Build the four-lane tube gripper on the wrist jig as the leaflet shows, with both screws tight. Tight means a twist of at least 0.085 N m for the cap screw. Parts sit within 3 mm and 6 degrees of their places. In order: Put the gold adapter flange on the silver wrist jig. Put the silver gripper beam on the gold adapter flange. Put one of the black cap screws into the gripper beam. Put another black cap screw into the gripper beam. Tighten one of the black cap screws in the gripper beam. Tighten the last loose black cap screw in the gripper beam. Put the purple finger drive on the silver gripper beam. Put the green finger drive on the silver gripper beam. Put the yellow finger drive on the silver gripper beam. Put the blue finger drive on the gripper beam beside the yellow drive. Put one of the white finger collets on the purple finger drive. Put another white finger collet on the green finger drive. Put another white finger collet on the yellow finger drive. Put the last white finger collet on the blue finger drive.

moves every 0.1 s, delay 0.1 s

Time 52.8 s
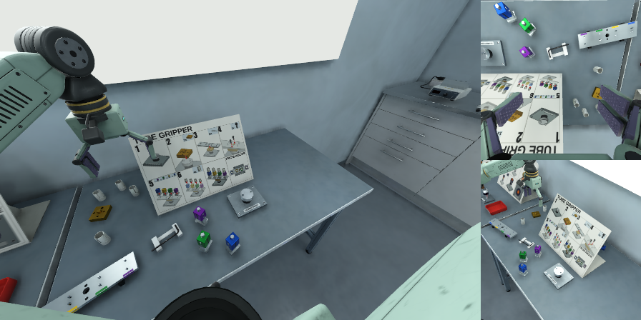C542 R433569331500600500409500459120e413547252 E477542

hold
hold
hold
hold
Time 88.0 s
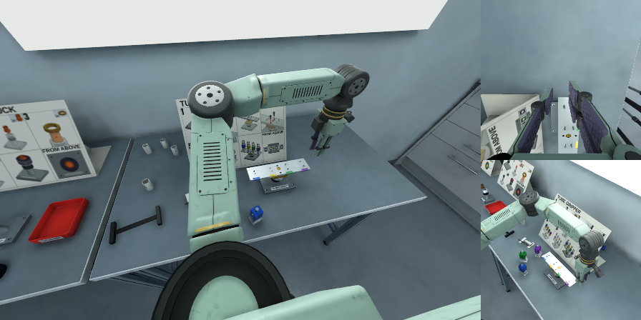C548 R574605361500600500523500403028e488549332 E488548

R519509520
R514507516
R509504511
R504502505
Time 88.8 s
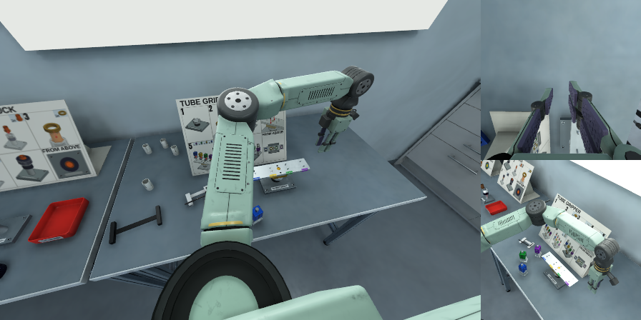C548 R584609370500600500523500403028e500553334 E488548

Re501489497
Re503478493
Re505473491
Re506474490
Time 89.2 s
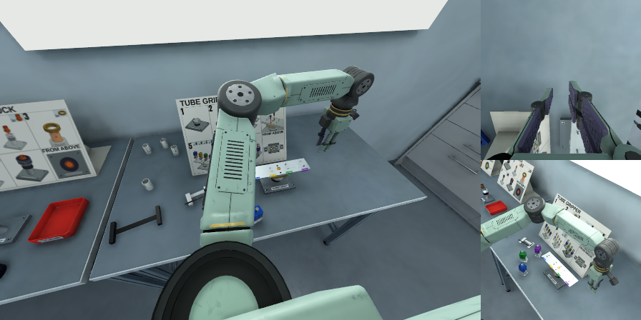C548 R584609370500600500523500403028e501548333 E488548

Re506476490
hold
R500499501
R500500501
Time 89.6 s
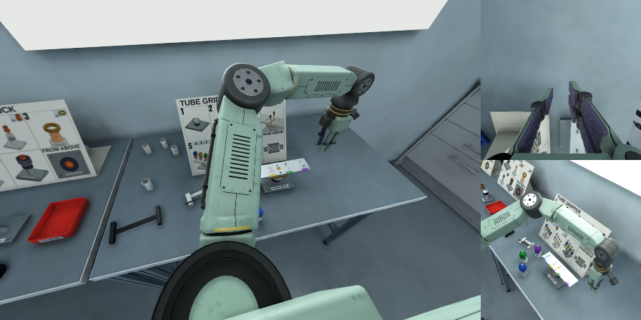C548 R584608370500600500523500403028e503539329 E488548

hold
hold
B504500500
B515500500
B530500500
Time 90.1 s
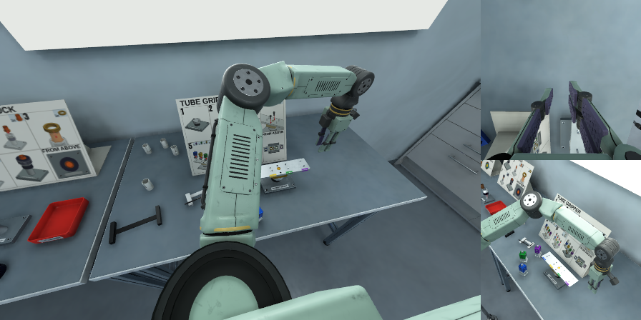C548 R584608370500600500523500403028e503540330 E488548

B544500500
B554500500
B559500500
B557500500
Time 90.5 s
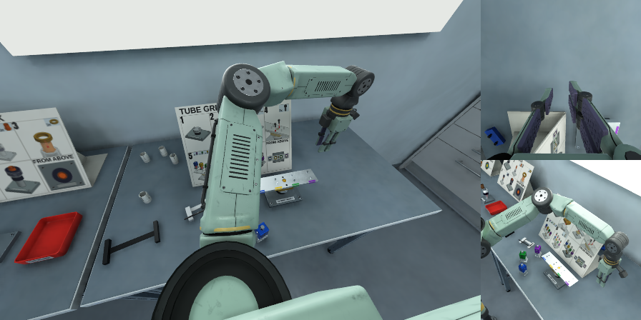C548 R584608370500600500523500403028e502539332 E488548

B552500500
B541500500
B527500500
B511500500
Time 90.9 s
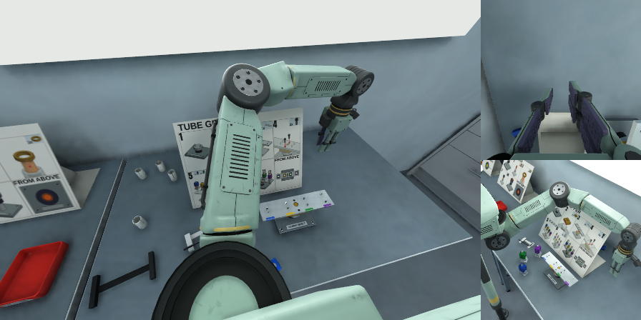C548 R584608370500600500523500403028e503539329 E488548

hold
hold
hold
hold
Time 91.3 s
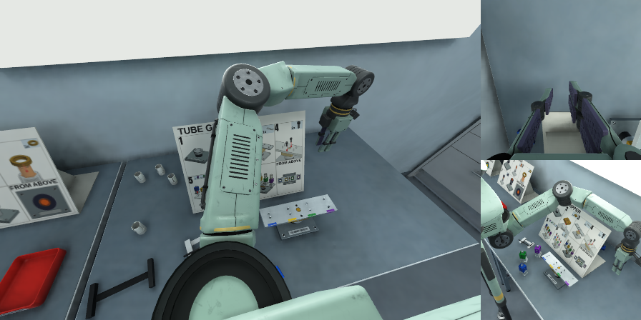C548 R584608370500600500523500403028e503540330 E488548

hold
hold
hold
R497501508e498508504
R493502516e497517507
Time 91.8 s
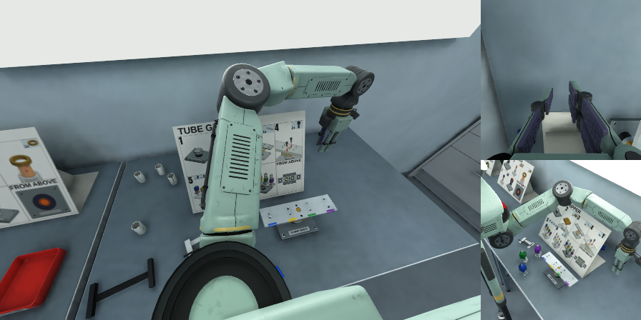C548 R584608370500600500523500403028e503539329 E488548

R489504525e496524510
R487505529
R486504531
R487504528500501500500
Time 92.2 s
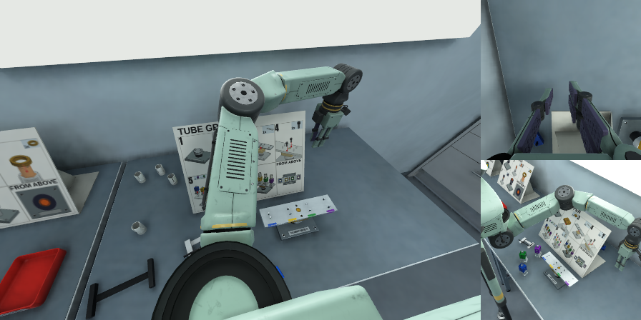C548 R579610380500600500523500403028e502548333 E488548

R487505525
R486505522
R480505517501500501500
R474504511
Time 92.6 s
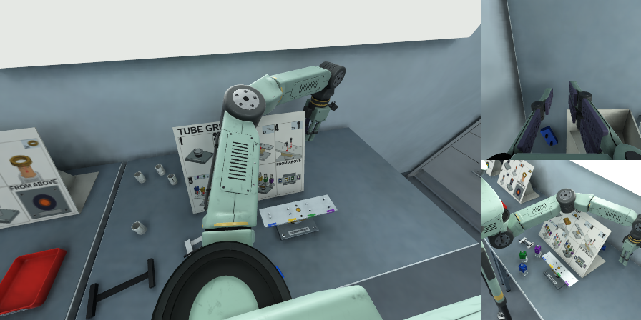C548 R573612390500600499522499403028e503551334 E488548

R468504506
R465504502
R463505499
R464505498
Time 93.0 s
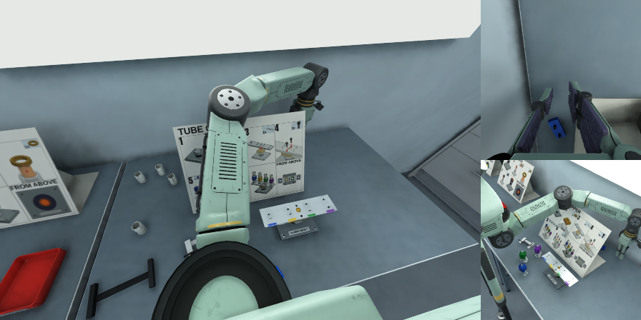C548 R561614393500600500522501403028e493551333 E488548

R465504498
R467504498
R467504497
R469504497
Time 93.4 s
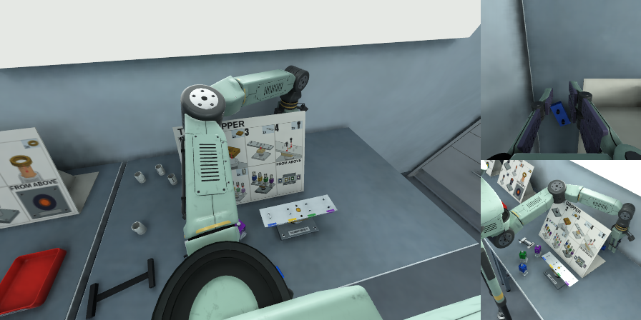C548 R546616392500600501523501403028e479550331 E488548

R471503496
R476502496
R482502497
R489502498
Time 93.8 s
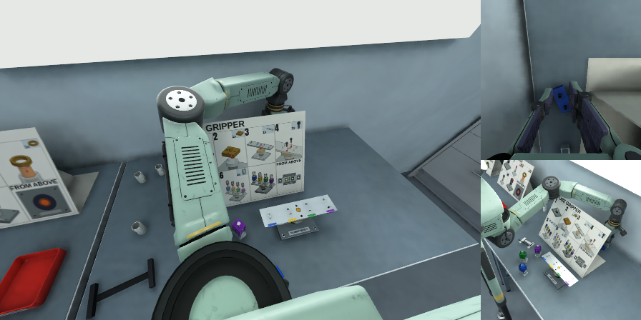C548 R533617391500600501522501403028e469549327 E488548

R495501499
R498500500
hold
hold
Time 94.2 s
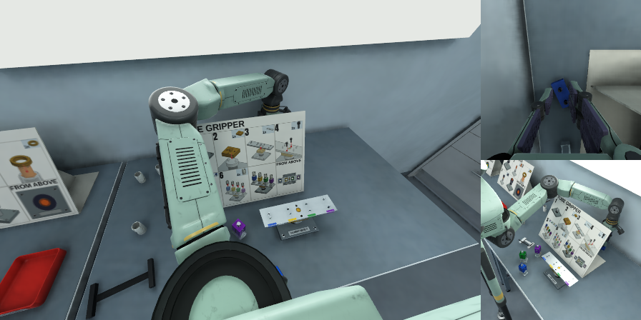C548 R530617390500600500522500403028e466549326 E488548

hold
Re504490497
Re509478494
Re512473493
Re514472493
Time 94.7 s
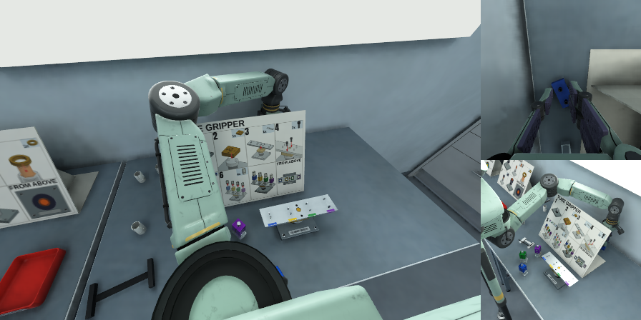C548 R530617390499600500522500403028e468544325 E488548

R500500499e515474493
Re513480494
R500500500
hold
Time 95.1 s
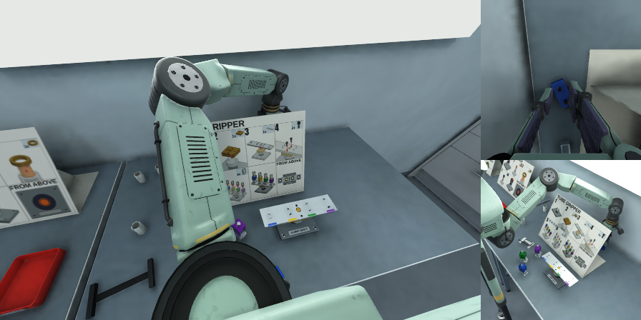C548 R530617390499600500523500403028e474534323 E488548

hold
R499502500
R498505501
R496508501e493510503
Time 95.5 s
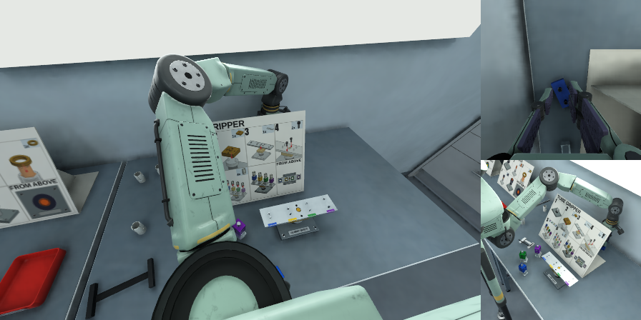C548 R530618390500600500522500403028e474534322 E488548

R496510501
R496511501500500499500e491513504
R497511501
R497511500e493512504
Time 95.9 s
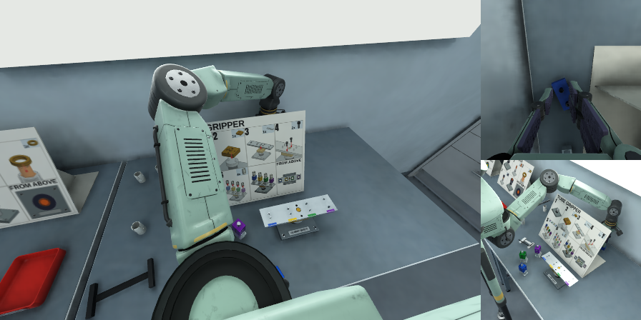C548 R528622390500600500522500403028e472538324 E488548

R499510500
R499510500e495513504
R499509500
R499507500e495512503
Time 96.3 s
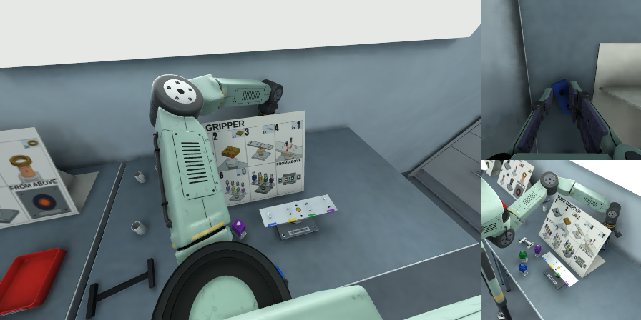C548 R528626390500600500522500403028e469543325 E488548

R500503501
R500502500
hold
hold
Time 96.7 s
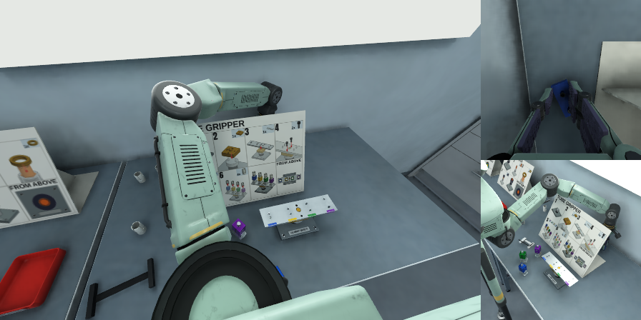C548 R528628391500600500522500403028e468546326 E488548

hold
R499501499500500500489
hold
R499501499
hold
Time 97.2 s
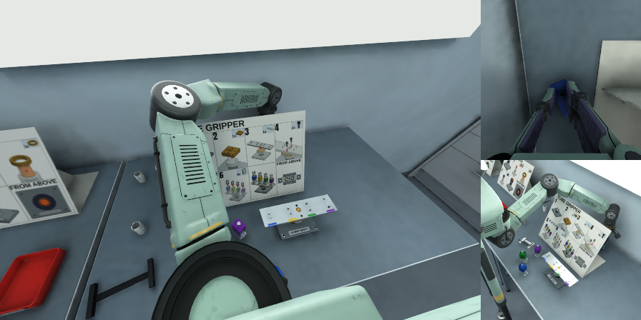C548 R527628390500600500522500403016e467546326 E488548

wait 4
R500500500500500500489
hold
hold
hold
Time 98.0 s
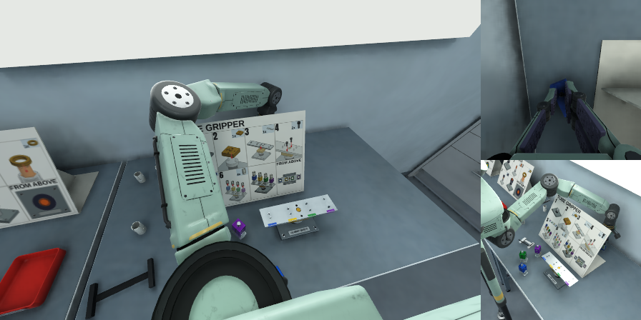C548 R527628390500600500522500403010e467546326 E488548

hold
hold
hold
hold
